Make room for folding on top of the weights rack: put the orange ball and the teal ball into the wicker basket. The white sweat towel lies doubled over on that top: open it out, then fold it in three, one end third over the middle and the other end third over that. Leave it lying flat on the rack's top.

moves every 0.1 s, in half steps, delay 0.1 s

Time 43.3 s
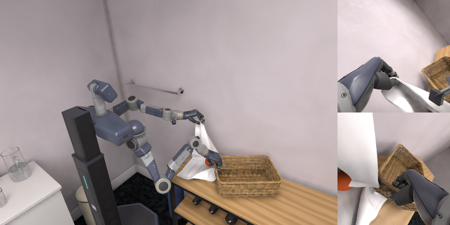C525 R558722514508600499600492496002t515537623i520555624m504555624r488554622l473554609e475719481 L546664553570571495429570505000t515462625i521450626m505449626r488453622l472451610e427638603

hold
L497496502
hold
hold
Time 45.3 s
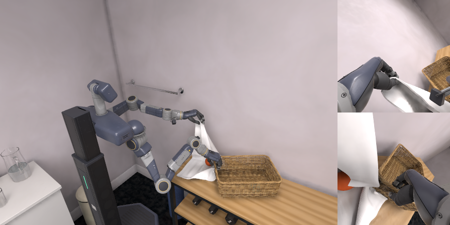C525 R558722513508600499600492496002t515537623i520555624m504555624r488554622l473554609e475719481 L546663553570571495429570505000t515462625i521450626m505449626r488453622l472451610e427638603

hold
hold
hold
hold
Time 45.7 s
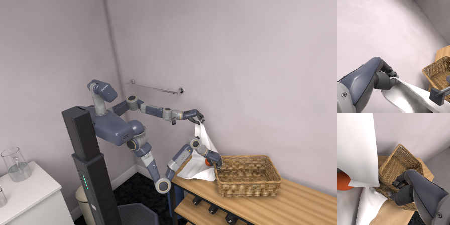C525 R558722513508600499600492496002t515537623i520555624m504555624r488554622l473554609e475719481 L546663553570571495429570505000t515462625i521450626m505449626r488453622l472451610e427638603

hold
hold
Rt499524489i499486494m500495498
hold
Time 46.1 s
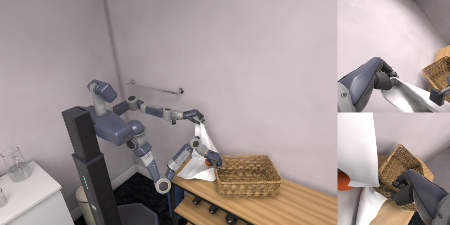C525 R558722513508600499600492496002t515537623i520555624m504555624r488554622l473554609e475719481 L546663553570571495429570505000t515462625i521450626m505449626r488453622l472451610e427638603

hold
hold
hold
hold
